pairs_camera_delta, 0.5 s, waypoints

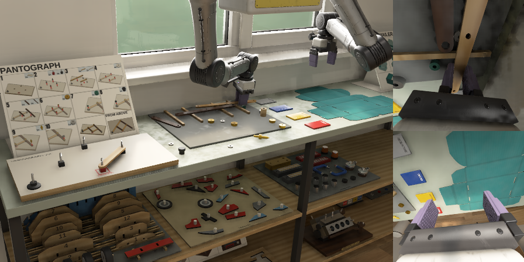R 540 -294 1833, -2 93 38, 87 -17 47, 94. L 193 -133 1835, -8 86 51, -35 -50 79, 21. Base. Camera 600, 2 -93 -38

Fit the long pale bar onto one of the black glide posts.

L: position x=-47 y=-27 z=-83 rotation rx=-0.4 ry=-4.4 rz=-2.8 grip=-21 | base forward=+0 left=+0 turn_left=+0.0
